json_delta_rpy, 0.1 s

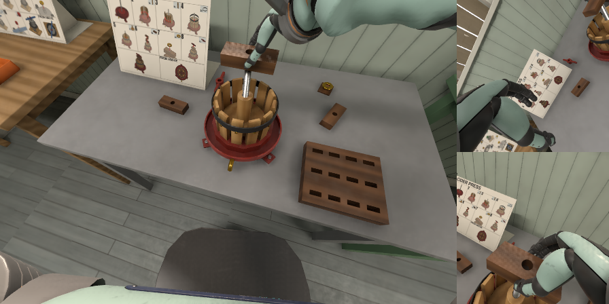R 515 -14 295, 10 48 -87, 98 -21 0, 39, tips 13 12 104, 20 63 105, 4 64 105. L 443 387 435, 7 19 -98, -93 37 0, 56, tips 13 -5 104, 20 -74 105, 6 -73 105. Base. Camera 185 7 498, 46 5 -89, 7 -100 -2

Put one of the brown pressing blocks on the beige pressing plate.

{"right": {"position": {"x": 0.0, "y": 0.0, "z": -11.4}, "grip": 0.30}}
